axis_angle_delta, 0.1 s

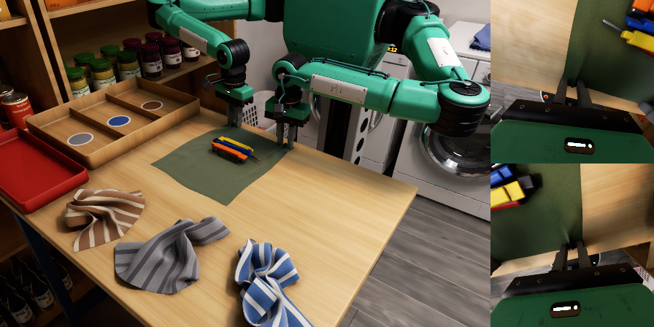R 485 -78 13, 1 0 -100, -4 -100 0, 20. L 481 108 13, 0 0 -100, 17 -98 0, 20. Base. Camera 1194 588 551, -61 -54 -58, -66 75 -1

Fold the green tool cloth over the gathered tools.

right position: 0.0 0.2 -0.3; rotation: -0.51 0.85 -0.13 0.2; gripper: 1.6
left position: 0.0 -0.3 -0.3; rotation: -0.79 0.56 -0.23 0.1; gripper: 1.6
